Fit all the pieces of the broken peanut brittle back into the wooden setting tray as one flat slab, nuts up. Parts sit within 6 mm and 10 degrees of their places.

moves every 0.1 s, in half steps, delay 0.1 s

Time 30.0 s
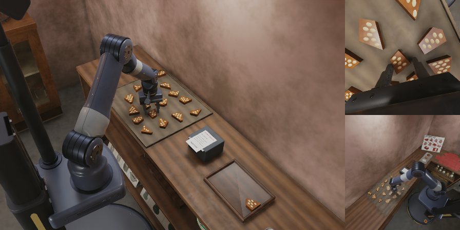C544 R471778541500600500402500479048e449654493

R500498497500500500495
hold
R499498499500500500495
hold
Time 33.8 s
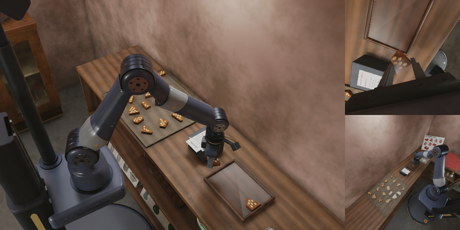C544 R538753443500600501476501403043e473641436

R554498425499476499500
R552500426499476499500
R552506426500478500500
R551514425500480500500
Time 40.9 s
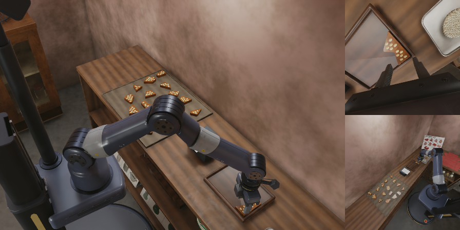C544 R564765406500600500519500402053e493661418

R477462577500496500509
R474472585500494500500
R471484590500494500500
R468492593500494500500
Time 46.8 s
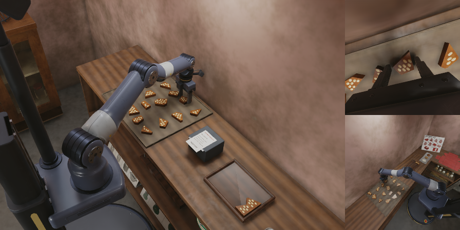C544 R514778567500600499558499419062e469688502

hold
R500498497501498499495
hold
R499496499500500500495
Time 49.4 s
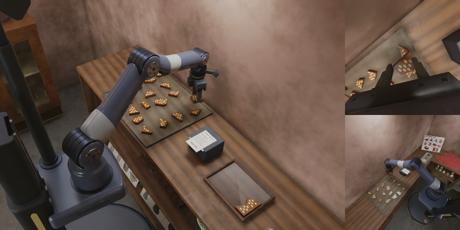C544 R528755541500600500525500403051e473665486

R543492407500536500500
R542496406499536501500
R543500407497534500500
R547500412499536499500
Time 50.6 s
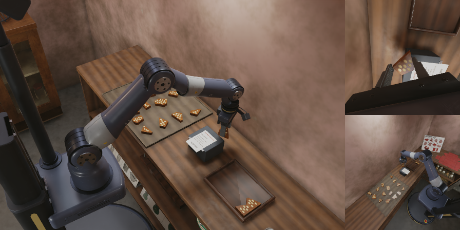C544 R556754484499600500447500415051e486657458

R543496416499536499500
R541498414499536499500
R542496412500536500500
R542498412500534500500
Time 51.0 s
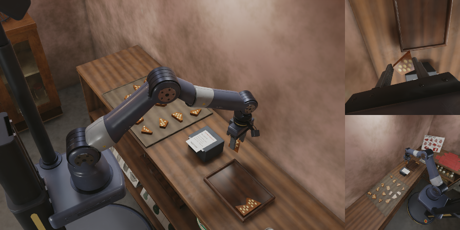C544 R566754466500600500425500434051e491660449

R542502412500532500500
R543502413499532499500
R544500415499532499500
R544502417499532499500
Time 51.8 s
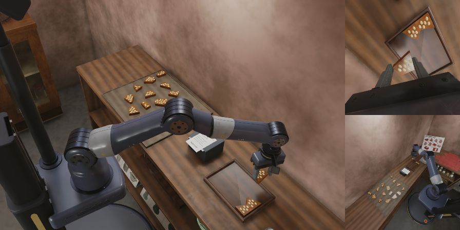C544 R585757429499600500403499475051e503676430

R519530456501516499500
R511536471501512499500
R507538483499508499500
R502530496499504499500
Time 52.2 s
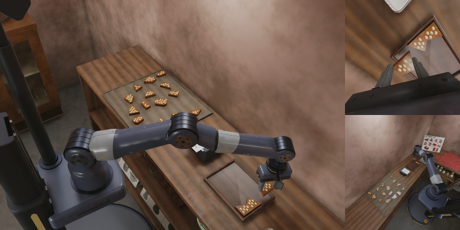C544 R589764420499600500401499486051e507687425

R500522500
R497516500
R499512499
R499508499
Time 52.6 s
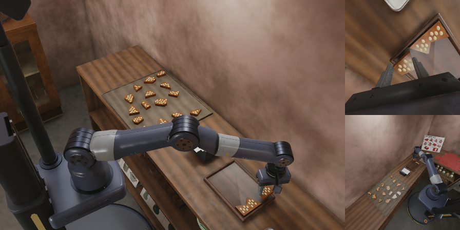C544 R590770420500600500401500487051e508690425

R499506501
R499504501
R499504499
hold
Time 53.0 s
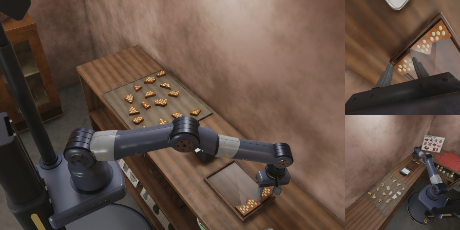C544 R590771420500600500401500487051e508691425

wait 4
R497498503
hold
hold
hold
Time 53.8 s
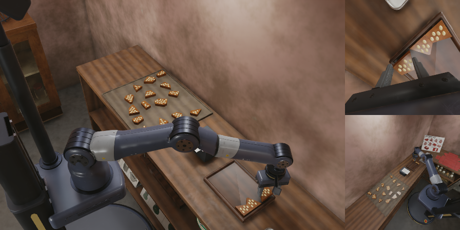C544 R590772420500600500401500487051e508691425

R496498501
R496500501500502500500
R499502501
R499506501
R497508500
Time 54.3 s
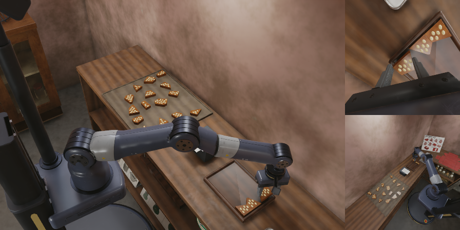C544 R590772420500600500401500488051e508691425

R499508499
R499510499
R497510500
R497508500
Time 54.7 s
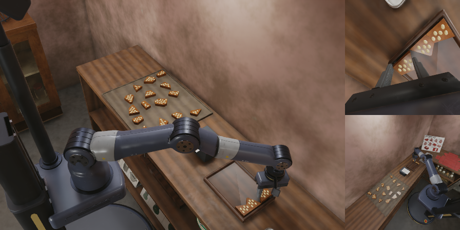C544 R590774420500600500401500488051e508693425

R500506500
R501504499
R499502499
R499500499
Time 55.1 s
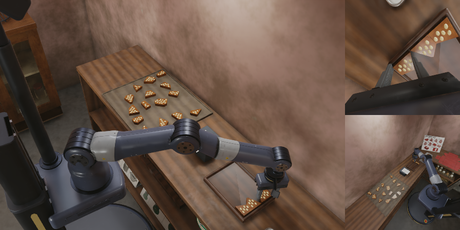C544 R590776420500600500401500488051e509694425

hold
hold
hold
R499500499
hold
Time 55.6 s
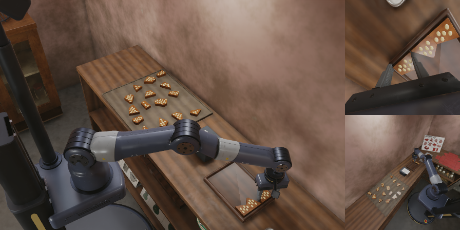C544 R590777420500600500401500488051e509695425

R499500499
R499498499500500500514
R497498500500500500509
hold
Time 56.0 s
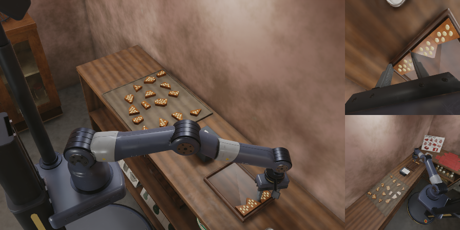C544 R590777420500600500401500488051e509695425

hold
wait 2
R499496499
R499490499
R499480499
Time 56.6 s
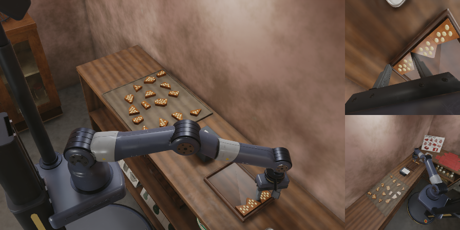C544 R590777420500600500401500488060e509695425

R500470500
R496460504500496500500
R492450510500494500500
R483444520500490500500
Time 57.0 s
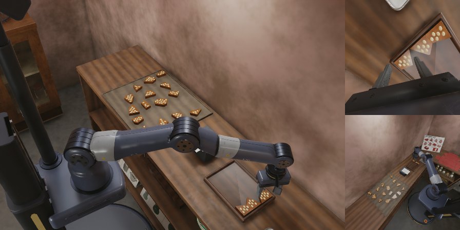C544 R590769420500600500401500486060e508692425

R474448531500486500500
R459458545500484500500
R447468555500480500500
R443476565500478500500
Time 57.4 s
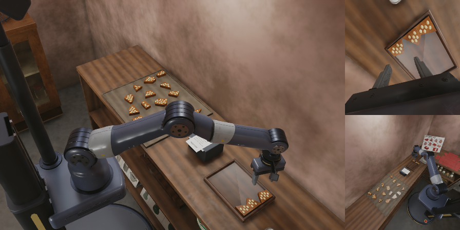C544 R583760428500600500403500475060e503678429

R442480571500476500500
R441488572500476500500
R438494572501474501500
R437496573501474501500
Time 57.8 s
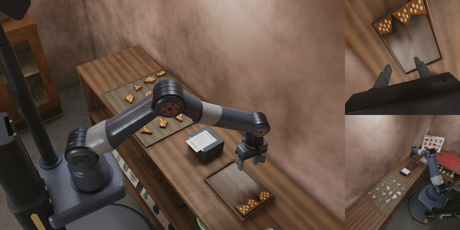C544 R570757444500600500410500457060e495663436

R434494576500474500500
R432494577500472500500
R436496576500470500500
R436498576501470501500
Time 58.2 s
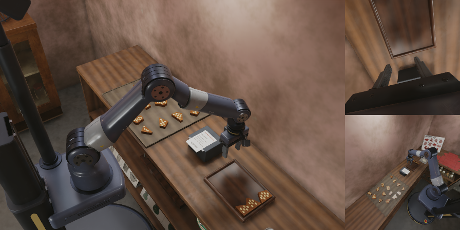C544 R556756461500600500421500439060e487654444

R436498576501472501500
R434498576500470500500
R432496574500470500500
R434498573501470501500
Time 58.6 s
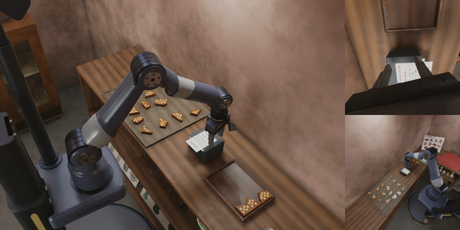C544 R542756478500600499437500423060e479648452

R435502574501468501500
R438502575500468500500
R439502573500470500500
R439500573501468501500
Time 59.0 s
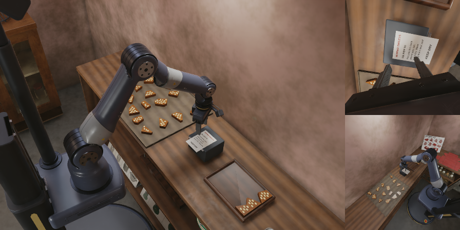C544 R528756495500600499457500410060e472645460

R439498573501468501500
R438500572500470500500
R434502573500468500500
R435498572501468501500
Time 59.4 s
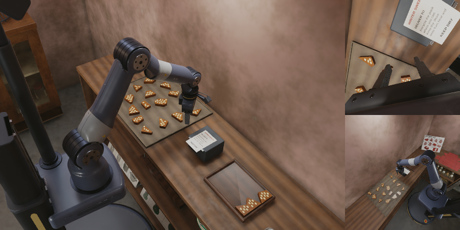C544 R514757511500600499480499402060e465645468

R438496569501468501500
R438498569503468500500
R434500573501468501500
R434496573500470500500
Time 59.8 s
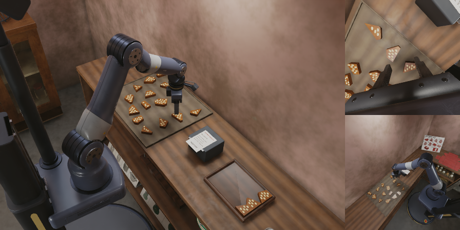C544 R500756528500600500505500400060e459645475

R435494574500470500500
R437496573501470501500
R441498572501470501500
R444500572501472501500
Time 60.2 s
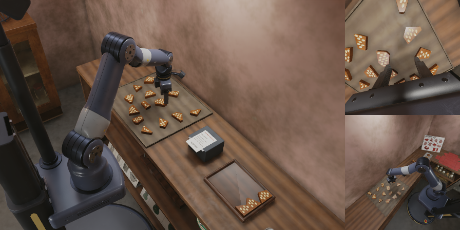C544 R486756544500600499528499404060e452648484

R441500575501472499500
R439500573501472499500
R438498575501472501500
R441498575501474501500
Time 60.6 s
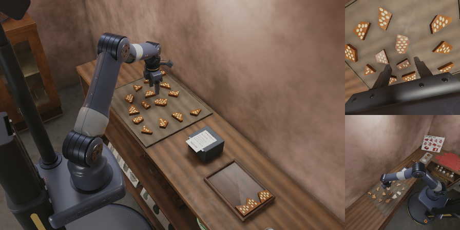C544 R473756561500600500549499413060e446653493

R441502575500474500500
R441506572500476500500
R441508569501476501500
R444514561501478501500
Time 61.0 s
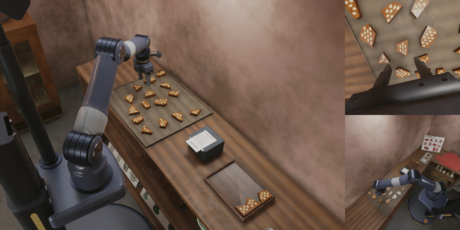C544 R460757578500600499564499424060e440663503

R449520551503482500500
R460528542501484499500
R470532532500486500500
R480534520501490501500
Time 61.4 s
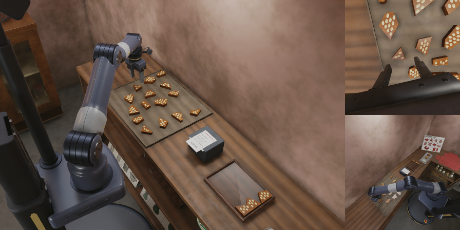C544 R450763589500600499575499433060e435674510

R487534512501492501500
R496528504
R500524500501498499500
R501518499
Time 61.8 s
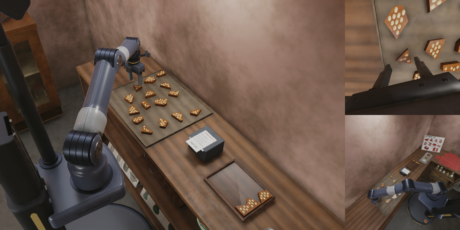C544 R448770592500600500578500437060e434681514

R499514499
R499508499
R499506496
hold
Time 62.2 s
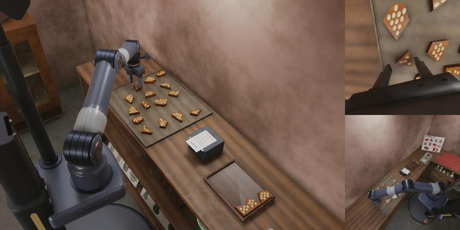C544 R447773592500600500578500437060e434682515

R500500497
hold
hold
R500498497
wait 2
R500500497
R500502497
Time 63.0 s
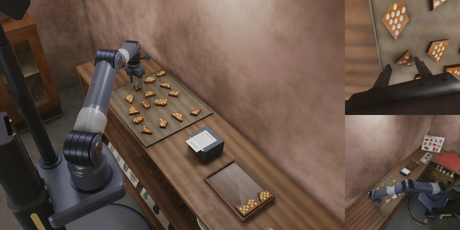C544 R448774592500600500578500437060e434682515

R500508497
R499512496
R499512496
R499510499
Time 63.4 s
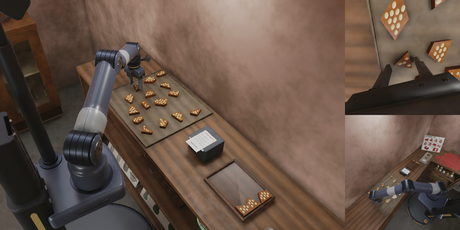C544 R448776592500600500578500437060e434683515

R500508500
R500504500500498500500
R499500499
hold
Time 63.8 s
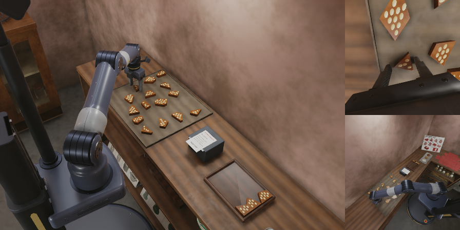C544 R448778592500600500578500438060e434685515

R499498499500500500495
hold
R500498497
R500498497500500500495
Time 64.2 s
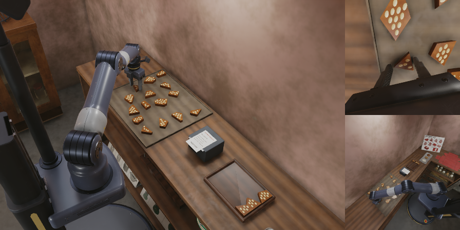C544 R447778592500600500578500438055e434685515

hold
R500498497500500500495
hold
R500498497500500500495
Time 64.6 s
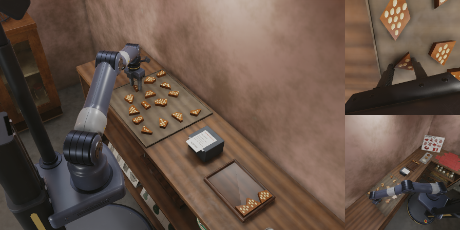C544 R447778592500600500578500438046e434685515

hold
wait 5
R502498496
hold
hold
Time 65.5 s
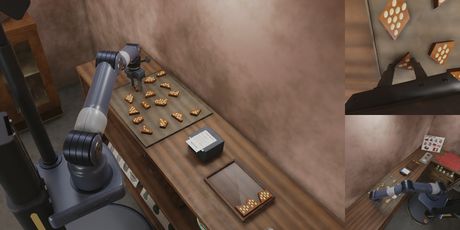C544 R448778592500600499579500438046e434685515

hold
R499494499
R497488497
R497478497
R500470497
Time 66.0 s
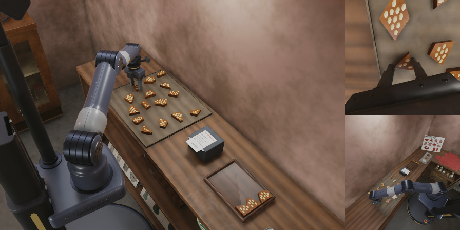C544 R448777592500600499578500438046e434684515

R502460496500504500500
R506452492501508501500
R514446482500512500500
R521444470500518500500
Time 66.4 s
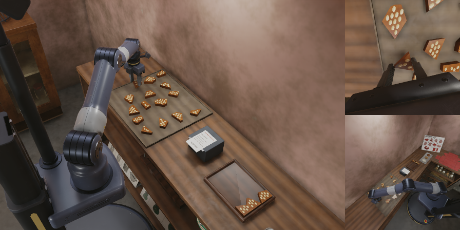C544 R448769591500600500577500436046e435679513

R531448456500524500500
R543456443500528500500
R549468435500532500500
R552476429500536500500
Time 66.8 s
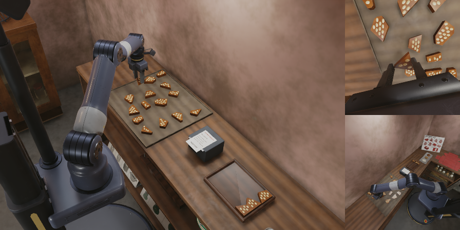C544 R455758582500600500564500423046e437666506

R552482429500536500500
R551486428499534499500
R548494428497534500500
R549498429500536500500
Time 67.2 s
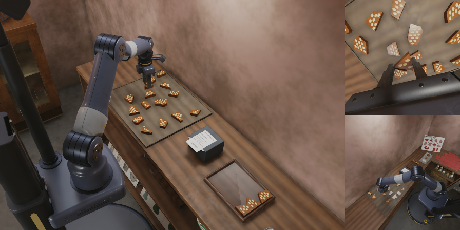C544 R466754567500600500542500409046e442655496

R550498433500536500500
R549498437500534500500
R549496437500534500500
R549494437499536499500
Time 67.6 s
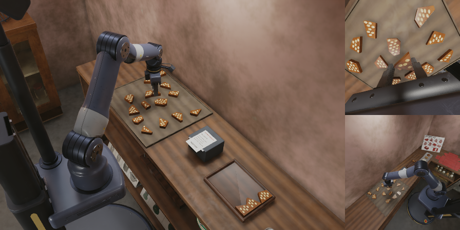C544 R478754552500600500515500401046e447649488

R549494437499536499500
R549498440500534500500
R549500440500534500500
R547502439500534500500
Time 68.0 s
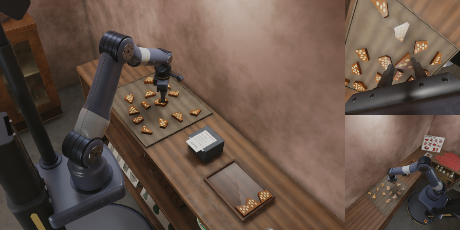C544 R489754539500600500488500401046e452645481

R546498440500534500500
R546496440500536500500
R546498440499536499500
R547498439499536499500
